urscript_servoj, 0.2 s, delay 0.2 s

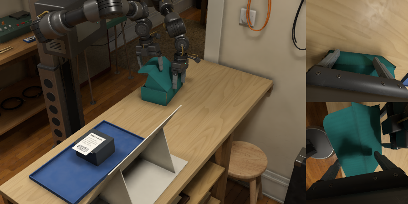R joints 116 2 -115 105 -63 9 104, 499 -31 998, 18 -1 -98, 98 -4 18, 100. L joints 98 -2 -119 60 -56 24 -23, 633 11 912, 3 -19 -98, -4 -98 19, 100. Torso joints 733. Base. Camera 1173 -1489 1879, -34 75 -56, 91 41 -1
servoj([2.0286, 0.0287, -2.0009, 1.8365, -1.1036, 0.1656, 1.8224]) # right
rq_move(23) # right
servoj([1.7143, -0.0344, -2.0818, 1.0476, -0.9748, 0.4272, -0.4097]) # left
rq_move(23) # left
set_torso([0.733])
set_base([0.000, 0.000, 0.0000])

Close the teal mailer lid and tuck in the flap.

servoj([2.0370, 0.0340, -1.9876, 1.8265, -1.1104, 0.2150, 1.8106]) # right
set_base([0.000, 0.000, 0.0004])
